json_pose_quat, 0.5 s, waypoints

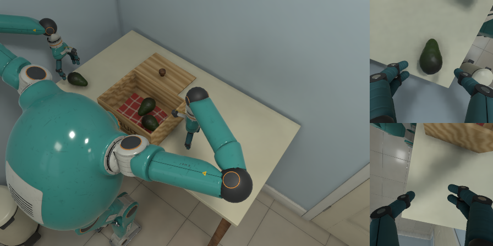R 313 -295 192, 1 0 -100, 94 33 1, 65, tips 0 -42 145, 12 41 146, -12 41 146. L 309 417 96, 5 -14 -99, -94 -34 0, 91, tips 0 55 146, 12 -54 147, -12 -53 147. Base. Camera -207 -582 1135, 48 30 -82, 60 -80 6
{"right": {"position": [0.313, -0.295, 0.192], "rotation": [0.003, 0.580, 0.815, 0.002], "gripper": 0.065, "thumb": [0.000, -0.042, 0.145], "index": [0.012, 0.041, 0.146], "middle": [-0.012, 0.041, 0.146]}, "left": {"position": [0.309, 0.417, 0.096], "rotation": [0.043, 0.815, -0.575, 0.060], "gripper": 0.091, "thumb": [0.000, 0.055, 0.146], "index": [0.012, -0.054, 0.147], "middle": [-0.012, -0.053, 0.147]}, "base": [0.000, 0.000, 0.000]}

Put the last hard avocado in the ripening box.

{"right": {"gripper": 0.066}, "left": {"position": [0.314, 0.410, 0.038], "rotation": [0.040, 0.812, -0.579, 0.060], "gripper": 0.092}}
